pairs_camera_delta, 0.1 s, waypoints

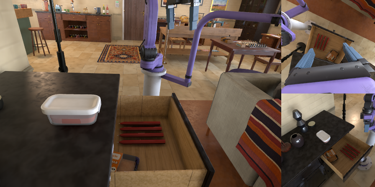R 150 -250 615, 11 88 46, 60 31 -74, 94. Camera 594, 6 -88 -48

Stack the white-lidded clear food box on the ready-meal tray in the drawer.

noop
